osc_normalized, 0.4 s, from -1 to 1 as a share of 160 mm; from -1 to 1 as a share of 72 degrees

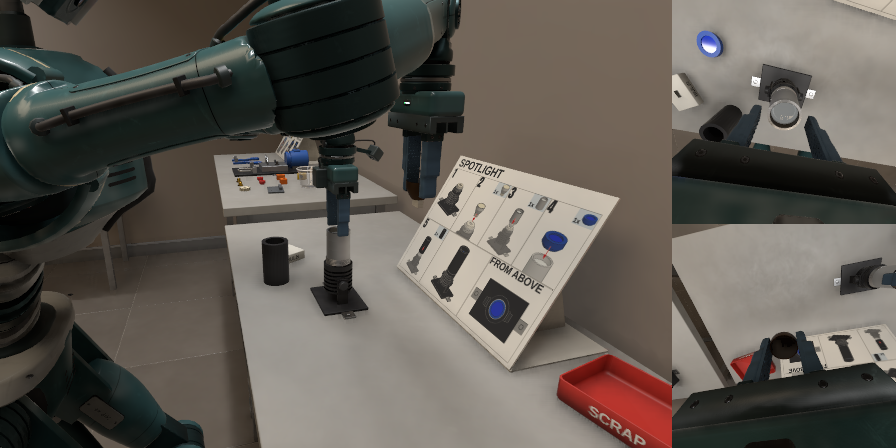R 504 -181 292, 0 0 -100, 0 100 0, 34. L 480 77 163, 0 0 -100, -6 -100 0, 62. Base. Camera 209 -683 419, 32 90 -30, 94 -33 0

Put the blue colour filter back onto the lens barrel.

[0.000, 0.000, 0.000, 0.000, 0.000, 0.000, 0.49, 0.078, 0.237, 0.149, 0.000, 0.000, 0.000, -0.12, 0.000, 0.000, 0.000]
